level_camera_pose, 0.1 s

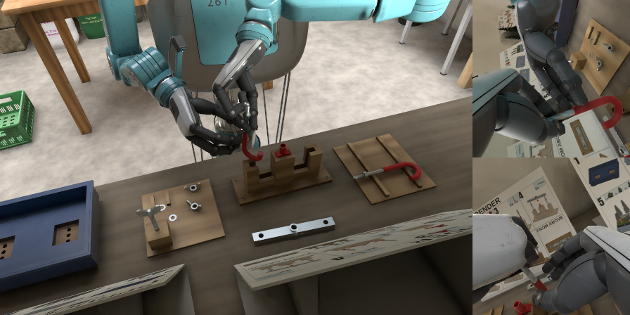R -24 411 459, 93 35 -10, -15 12 -98, 27, tips 15 26 125, 21 68 126, 4 68 125. L 1 383 445, 33 71 -63, 89 0 46, 0, tips 15 -42 124, 17 -53 125, 6 -44 67. Base. Camera 565, -4 72 69, 100 6 0
R494603365593535490485512402027t500500500i500500500m500500500 L500596361533571437589500546000t500500500i500500500m500500500 B500500500

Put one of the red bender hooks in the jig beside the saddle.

R496604364593535489484512402027t500501500 L500596361533571437589500546001t501496498i501504499m500500499
